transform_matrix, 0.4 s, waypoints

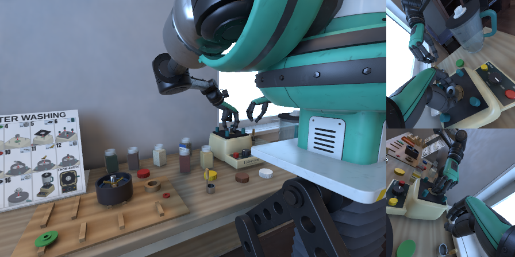R 540 -271 151, 12 24 -96, 42 87 26, 10, tips 15 35 124, 21 59 125, 4 60 125, -12 60 122, -27 62 109. L 522 -114 126, -1 1 -100, -4 100 1, 22, tips 14 -28 124, 25 -65 126, 6 -65 125, -10 -40 63, -21 -39 57. Base. Camera -213 372 343, 90 -37 -24, -38 -92 -3
right matrix: -0.899 0.423 0.118 0.540 0.439 0.867 0.237 -0.271 -0.002 0.264 -0.964 0.151; gripper: 0.010; thumb: 0.015 0.035 0.124; index: 0.021 0.059 0.125; middle: 0.004 0.060 0.125; ring: -0.012 0.060 0.122; little: -0.027 0.062 0.109
left matrix: -0.999 -0.039 -0.007 0.522 -0.039 0.999 0.008 -0.114 0.007 0.008 -1.000 0.126; gripper: 0.022; thumb: 0.014 -0.028 0.124; index: 0.025 -0.065 0.126; middle: 0.006 -0.065 0.125; ring: -0.010 -0.040 0.063; little: -0.021 -0.039 0.057
base: 0.000 0.000 0.000

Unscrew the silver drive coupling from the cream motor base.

right matrix: -0.898 0.423 0.117 0.539 0.439 0.867 0.236 -0.271 -0.001 0.264 -0.965 0.150; middle: 0.004 0.059 0.125; little: -0.027 0.061 0.109
left matrix: -0.903 -0.430 0.001 0.522 -0.430 0.903 0.001 -0.114 -0.001 0.001 -1.000 0.127; gripper: 0.007; thumb: 0.018 -0.051 0.116; index: 0.022 -0.053 0.122; middle: 0.005 -0.056 0.122; ring: -0.010 -0.040 0.059; little: -0.021 -0.039 0.054
